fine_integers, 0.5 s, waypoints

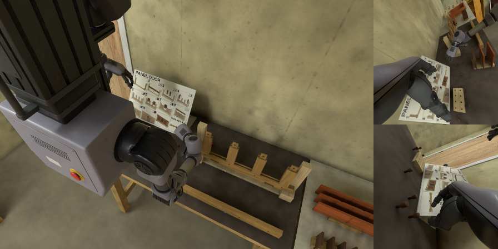R 530 -59 78, 62 11 -78, 20 93 29, 13, tips 15 27 124, 22 66 126, 5 43 74, -11 40 67, -27 38 60. L 440 260 374, 0 1 -100, -50 87 1, 96, tips 15 12 123, 26 -105 124, 5 -106 125, -16 -106 122, -40 -102 103. Base. Camera -253 -454 1141, 60 29 -74, 46 -89 2
53002,-5879,7800,3782,24594,2885,1281,1514,2678,12438,2213,6579,12567,500,4339,7391,-1130,4015,6653,-2703,3761,5994,43999,26008,37398,8126,-30333,-119,9600,1504,1199,12308,2592,-10543,12443,500,-10620,12530,-1612,-10634,12168,-3973,-10203,10318,0,0,0

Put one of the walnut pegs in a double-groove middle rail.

52981,-6030,3185,3781,24666,2818,1269,1500,2628,12444,2216,6615,12497,500,4338,7470,-1130,3999,6691,-2705,3760,6002,44000,26005,37401,8126,-30335,-119,9600,1500,1195,12310,2592,-10540,12445,500,-10616,12531,-1612,-10634,12168,-3972,-10201,10319,-11,-24,2
